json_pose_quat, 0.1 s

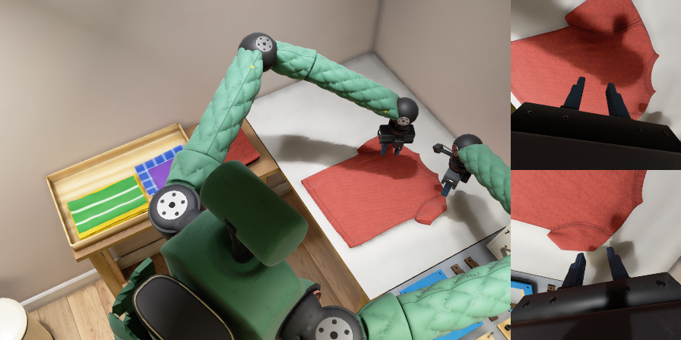R 846 -172 97, -5 1 -100, 99 12 -4, 38. L 839 52 110, -4 3 -100, 69 -72 -4, 38. Base. Camera -273 -394 1620, 41 41 -82, 67 -74 -4
{"right": {"position": [0.846, -0.172, 0.097], "rotation": [0.020, -0.663, -0.748, 0.011], "gripper": 0.038}, "left": {"position": [0.839, 0.052, 0.110], "rotation": [0.020, -0.928, -0.371, 0.011], "gripper": 0.038}, "base": [0.000, 0.000, 0.000]}

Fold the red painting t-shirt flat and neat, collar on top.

{"right": {"position": [0.839, -0.177, 0.099], "rotation": [0.013, -0.606, -0.796, 0.007], "gripper": 0.043}, "left": {"position": [0.803, 0.044, 0.114], "rotation": [0.012, -0.952, -0.305, 0.009], "gripper": 0.042}}
